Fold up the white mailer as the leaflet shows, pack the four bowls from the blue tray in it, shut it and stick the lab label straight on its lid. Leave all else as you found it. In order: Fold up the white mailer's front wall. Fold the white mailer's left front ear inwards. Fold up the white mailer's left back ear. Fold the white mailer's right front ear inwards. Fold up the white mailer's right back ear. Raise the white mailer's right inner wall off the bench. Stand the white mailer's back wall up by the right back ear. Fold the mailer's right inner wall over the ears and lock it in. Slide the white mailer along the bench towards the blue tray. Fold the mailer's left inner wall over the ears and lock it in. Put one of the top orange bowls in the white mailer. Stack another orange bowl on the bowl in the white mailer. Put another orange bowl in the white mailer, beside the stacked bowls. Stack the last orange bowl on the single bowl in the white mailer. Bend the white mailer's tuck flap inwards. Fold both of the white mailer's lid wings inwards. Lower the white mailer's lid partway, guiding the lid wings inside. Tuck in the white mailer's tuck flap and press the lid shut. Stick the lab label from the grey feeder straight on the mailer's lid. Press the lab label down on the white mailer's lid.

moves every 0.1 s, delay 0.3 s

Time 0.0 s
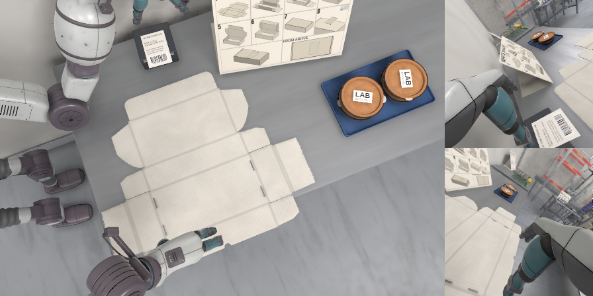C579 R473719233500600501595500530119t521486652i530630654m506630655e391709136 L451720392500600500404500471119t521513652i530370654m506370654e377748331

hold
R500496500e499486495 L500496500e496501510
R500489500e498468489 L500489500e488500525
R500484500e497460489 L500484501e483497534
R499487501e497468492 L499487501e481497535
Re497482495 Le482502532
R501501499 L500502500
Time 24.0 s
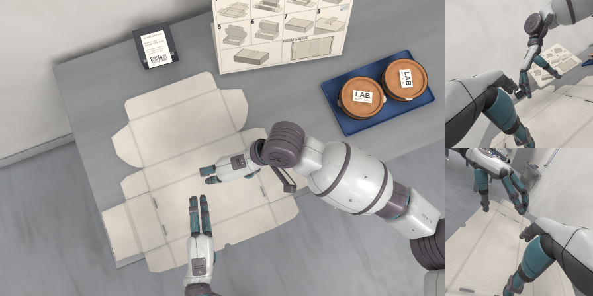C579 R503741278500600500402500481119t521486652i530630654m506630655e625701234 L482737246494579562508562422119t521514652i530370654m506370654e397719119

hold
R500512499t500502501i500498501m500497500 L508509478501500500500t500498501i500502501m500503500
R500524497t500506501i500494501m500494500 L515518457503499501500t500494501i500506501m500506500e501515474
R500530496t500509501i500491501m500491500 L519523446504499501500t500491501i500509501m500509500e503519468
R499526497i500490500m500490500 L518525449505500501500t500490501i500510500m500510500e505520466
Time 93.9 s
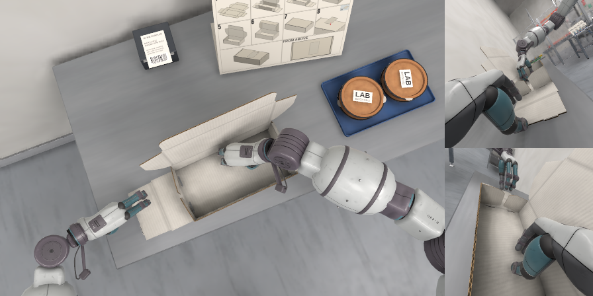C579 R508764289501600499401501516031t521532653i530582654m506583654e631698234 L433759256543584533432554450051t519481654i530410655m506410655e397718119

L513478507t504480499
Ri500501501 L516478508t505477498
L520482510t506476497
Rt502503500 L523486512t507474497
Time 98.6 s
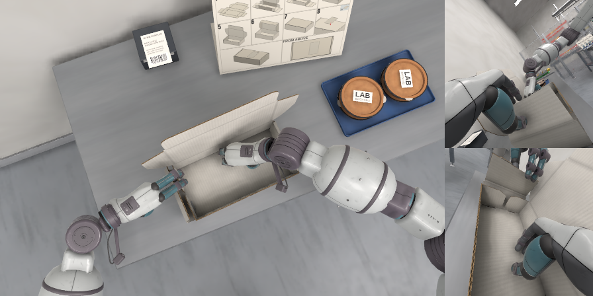C579 R509764290501600499401502516031t520530653i530581654m506583654e631698234 L457731267553575539439566456041t522472653i530410655m506410655e397714125

hold
L500503503
hold
hold
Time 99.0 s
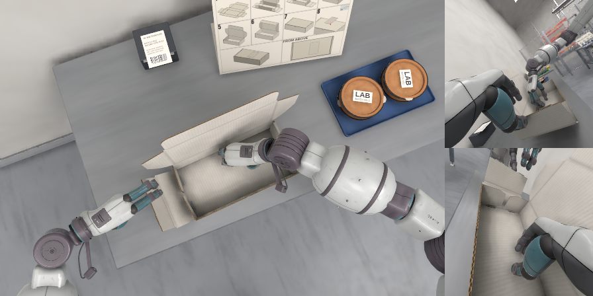C579 R509764290502600499401502516031t519530654i530580654m506583654e631698234 L446731262552576539439565455042t522473653i530410655m506410655e395712121

L476507492
L455513482501500498500e495503480
L452527480502500497500e498509480
L467541487502500496500e505517489
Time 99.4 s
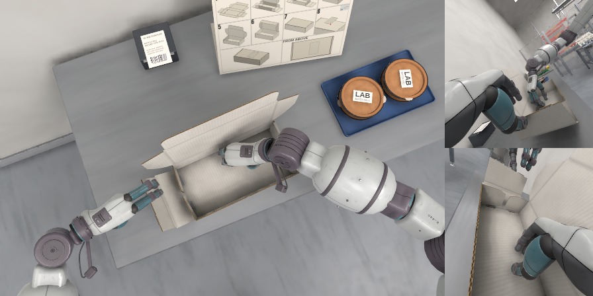C579 R509764290501600499401502516031t520530653i530580654m506583654e631698234 L446731262552576539438565455043t522474653i530410655m506410655e395712120

L491552499503500495500e513527500
L514553509504500494500e524540508
L535543517506501491500e534549514
L545527522507500490500e540549517
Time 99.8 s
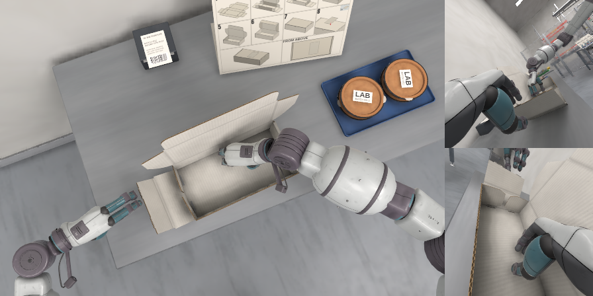C579 R509764290502600499401502516031t519530654i530580654m506583654e631698234 L429743254555572541442569457043t522474653i530410655m506410655e396719115

L542510520506501491500e535538516
L532497515504502494500
L522487511502502497500
L517480510501503499500
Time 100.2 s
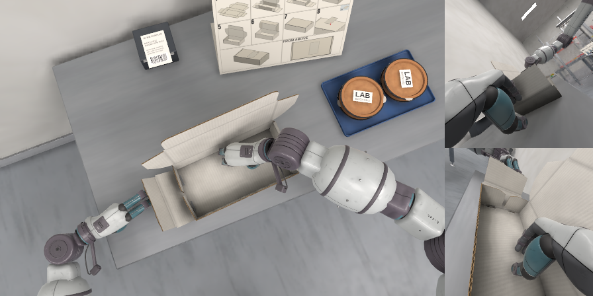C579 R509764290502600499401502516031t520530654i530580654m506583654e631698234 L445757261564561547451579464043t522474653i530410655m506410655e411738121

L519479511499503501500
L523483513497504504500i501498501
L527490514493504510500e491479519
L527496515490504515500i500498500e487469522
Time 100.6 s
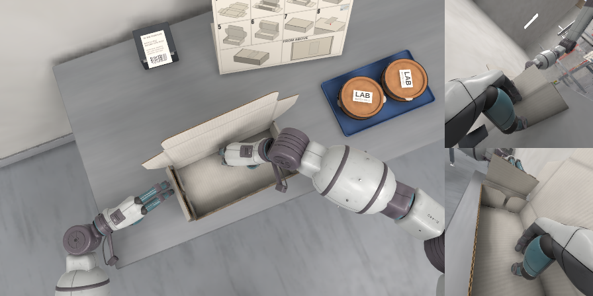C579 R509764290502600499401502516031t520530654i530580654m506583654e631698234 L454750265568557546453582469042t522474653i530412654m506410655e413738126

L521500512489503519500i500498500e485464522
L515503509489503521500i500498500e486463522
L510505507488503521500i500499500e488463522
L508506506488502521500i500501500e491463524
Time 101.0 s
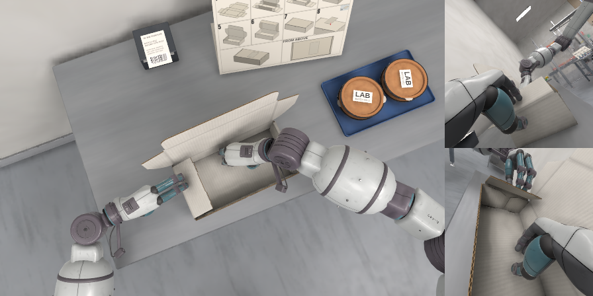C579 R509764290502600499401502516031t520530654i530580654m506583654e631698234 L465746270560572535438570464043t522474653i530410655m506410655e409727135

L507507506488502521500
L507508505488502522500
L506509505488502522500m500499500
L505508505489502520500
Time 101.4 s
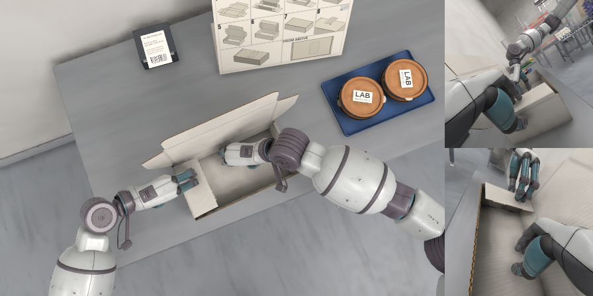C579 R509764290502600499401502516031t520530653i530580654m506583654e631698234 L468748271536591520420541457043t522474653i530409655m506410654e405712145

L503506504493502513500
hold
hold
hold
